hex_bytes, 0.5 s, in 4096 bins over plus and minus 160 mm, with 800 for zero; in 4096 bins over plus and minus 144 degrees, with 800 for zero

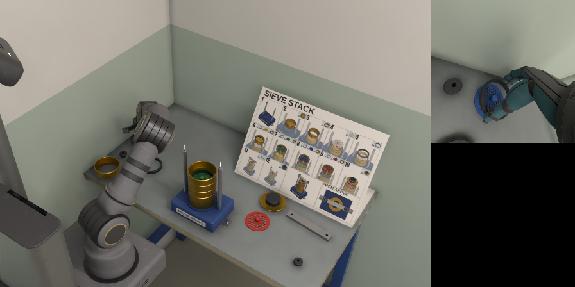R -248 1170 1385, 0 100 0, -35 0 94, 70, tips 13 -8 104, 18 74 105, 3 76 105. Base. Camera 1207, 1 65 76, 100 -1 0

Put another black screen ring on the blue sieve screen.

7F98178E9800800800511800800800800800800800800800800800800
